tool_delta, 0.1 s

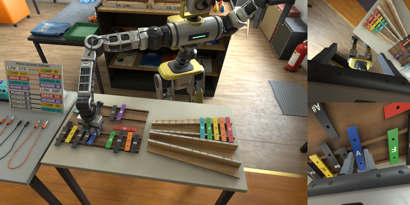R -303 819 612, 0 100 0, 96 0 -27, 27. L 437 315 750, 0 100 0, -94 0 -34, 110. Base. Camera 852, 0 70 71, 100 0 0

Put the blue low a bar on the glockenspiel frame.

R499500505 L500500500 B500500500
